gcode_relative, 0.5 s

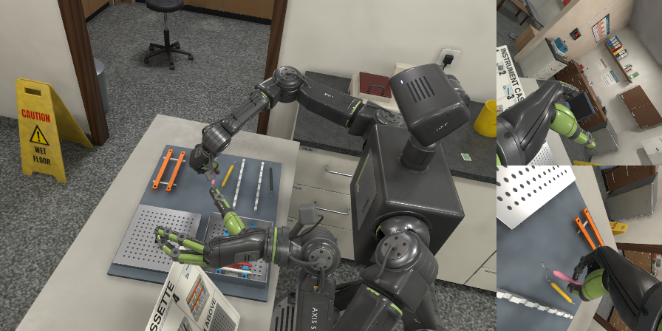R 534 -177 958, -34 -42 -84, 94 -7 -34, 0, tips 20 25 125, 21 43 117, 6 35 72, -9 33 68, -19 34 62. L 470 303 1334, 83 -56 3, -56 -82 10, 96, tips 15 12 123, 21 -106 124, 4 -106 125, -13 -107 122, -28 -104 102. Base. Camera 355 696 1839, 5 -72 -69, -98 -15 9

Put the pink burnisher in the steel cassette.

T1 G91 G1 X-37.1 Y61.6 Z6.1 A1.1 B-8.2 C25.6 S0.3
T2 G91 G1 X-0.1 Y0.2 Z0.0
